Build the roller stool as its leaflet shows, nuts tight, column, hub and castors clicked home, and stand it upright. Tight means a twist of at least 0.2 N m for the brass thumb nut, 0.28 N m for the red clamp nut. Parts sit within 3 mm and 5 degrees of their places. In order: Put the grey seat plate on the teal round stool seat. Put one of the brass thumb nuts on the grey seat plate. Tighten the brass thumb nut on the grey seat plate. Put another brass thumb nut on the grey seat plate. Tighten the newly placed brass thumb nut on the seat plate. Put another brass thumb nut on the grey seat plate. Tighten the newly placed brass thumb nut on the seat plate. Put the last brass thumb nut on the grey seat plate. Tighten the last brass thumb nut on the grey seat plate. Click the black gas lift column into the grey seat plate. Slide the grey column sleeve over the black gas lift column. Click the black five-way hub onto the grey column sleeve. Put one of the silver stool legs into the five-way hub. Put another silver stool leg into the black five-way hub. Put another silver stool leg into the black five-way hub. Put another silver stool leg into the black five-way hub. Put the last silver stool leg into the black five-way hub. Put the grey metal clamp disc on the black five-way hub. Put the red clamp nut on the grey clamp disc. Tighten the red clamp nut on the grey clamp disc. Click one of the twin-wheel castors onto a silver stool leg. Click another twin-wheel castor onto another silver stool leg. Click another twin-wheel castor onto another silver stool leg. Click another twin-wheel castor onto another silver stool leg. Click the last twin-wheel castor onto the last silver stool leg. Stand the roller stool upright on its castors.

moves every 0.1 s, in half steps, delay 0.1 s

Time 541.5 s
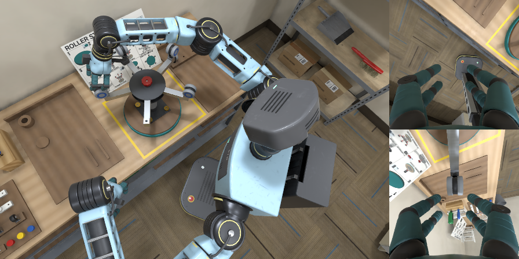C569 R428673362460591488530501405046t518469631i519531631m481531631r481469631e523640385 L454685260500600500530500595045t518530631i519469631m481469631r481531631e483655193

R582468616499532498500
R595486632501534497500
R600496639501534497500
R602500638501534497500
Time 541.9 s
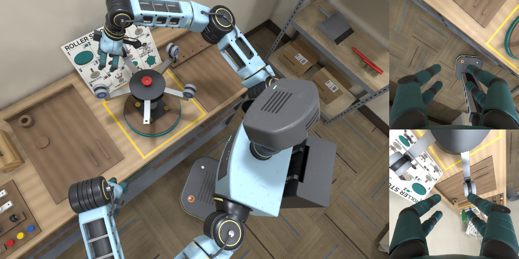C569 R441665382458591496510500401046t518469631i519531631m481531631r481469631e539637399 L454685260500600500530500595045t518530631i519469631m481469631r481531631e483655193

R602500638500532496500
R602500638499532496500e588510549
R602502638499532496500
R602502638499534496500
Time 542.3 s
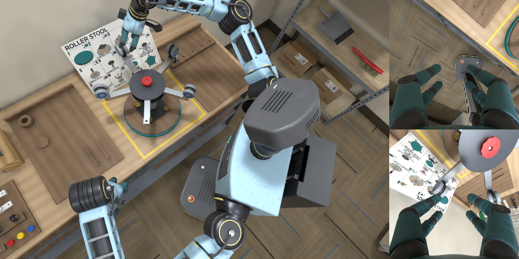C569 R455665402459591503494500400046t518469631i519531631m481531631r481469631e550638407 L454685260500600500530500595045t518530631i519469631m481469631r481531631e483655193

R599508635500534496500
R594516629500534496500
R585534617500534496500
R578552605501534497500
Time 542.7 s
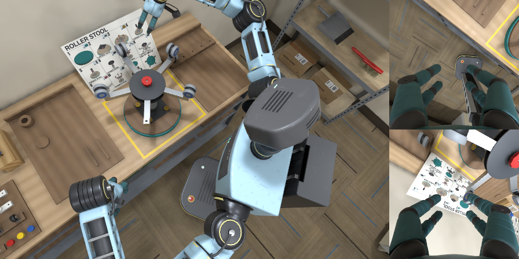C569 R473666428462592510473500404046t518469631i519532631m481531631r481469631e566643414 L454685260500600500530500595045t518530631i519469631m481469631r481531631e483655194

R565578588501534497500
R555598575501534497500
R545622560500534496500
R538638547499532498500e531536507
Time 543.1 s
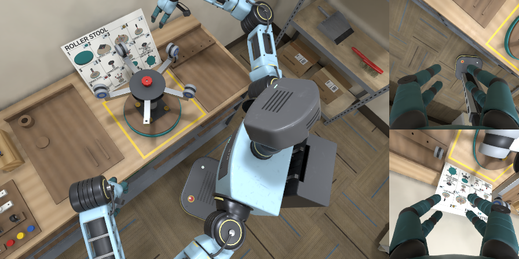C569 R482677442465592517456500410046t518469631i519532631m481531631r481469631e573648416 L454685260500600500530500595045t518530631i519469631m481469631r481531631e483655194

R532652537499532498500e526536505
R528658532499532498500e512532504
R527662530499534498500
R524662529499532498500
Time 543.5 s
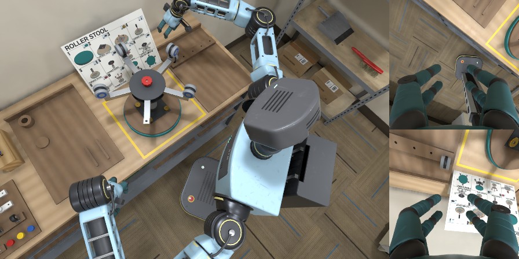C569 R488705451471593523438500421046t518469631i519532631m481531631r481469631e578655417 L454685260500600500530500595045t518530631i519469631m481469631r481531631e483655194

R524662529500532500500
R523654525500530500500
R518624519500522500500
R513586510
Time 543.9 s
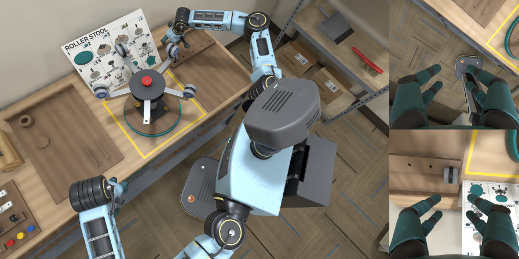C569 R492732456477594527425501434046t518469631i519532631m481531631r481469631e574661417 L454685260500600500530500595045t518530631i519469631m481469631r481531631e483655194

R507546502
R504520499
hold
hold
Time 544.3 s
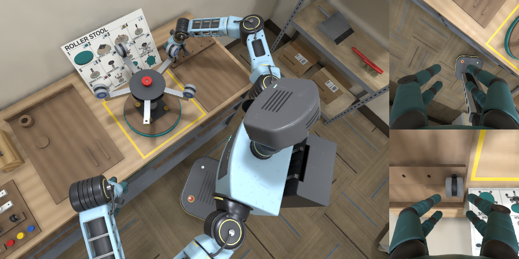C569 R493741457478594528423501436046t518469631i519532631m481531631r481469631e573663417 L454685260500600500530500595045t518530631i519469631m481469631r481531631e483655194

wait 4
R501498497
R499498496
hold
hold
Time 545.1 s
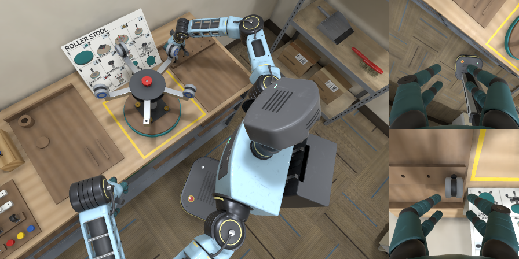C569 R492741457478593528423500436046t518469631i519532631m481531631r481469631e572663417 L454685260500600500530500595045t518530631i519469631m481469631r481531631e483655194

R501498497
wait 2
R505518496501502502500
R508540493501502504500
R508556493e485510500
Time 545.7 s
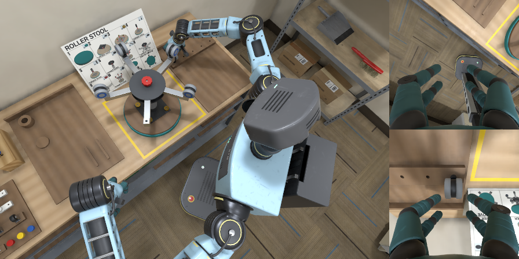C569 R493744456477593528422500437046t518469631i519532631m481531631r481469631e572663417 L454685260500600500530500595045t518530631i519469631m481469631r481531631e483655194

R505558496
R504546499
R504532499
R502516499
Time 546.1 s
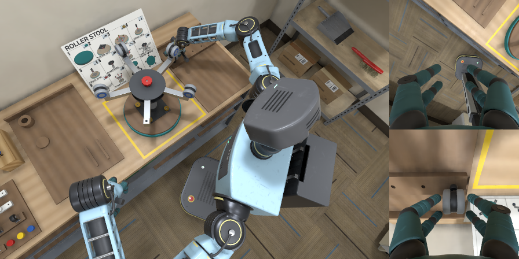C569 R493752456477593528422500437046t518469631i519532631m481531631r481469631e570665416 L454685260500600500530500595045t518530631i519469631m481469631r481531631e483655194

hold
hold
Rt500505500i500494500m500494500r500506500
R501498497t500511500i500488500m500488500r500512500
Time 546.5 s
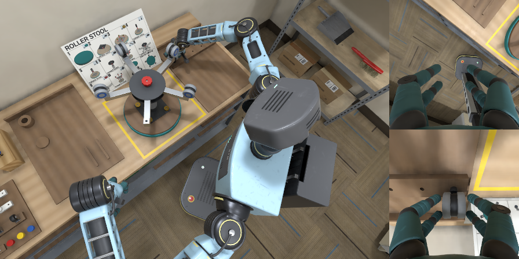C569 R493753456477593528422500437044t518470631i519531631m481531631r481469631e569665416 L454685260500600500530500595045t518530631i519469631m481469631r481531631e483655194

Rt500511500i500488500m500488500r500512500
hold
Rt500506498i500488496m500488496r500512496
Rt501514494i500475490m500475490r500524490
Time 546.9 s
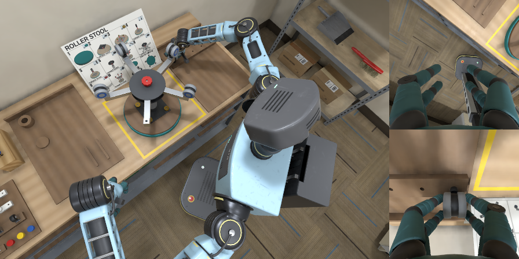C569 R493753456477593529422500437034t518476631i519526632m481525632r481475632e569665416 L454685260500600500530500595045t518530631i519469631m481469631r481531631e483655194

Rt501521491i500466484m500466484r500533484
Ri500468485m500468485
hold
Ri500468485
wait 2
R501486497
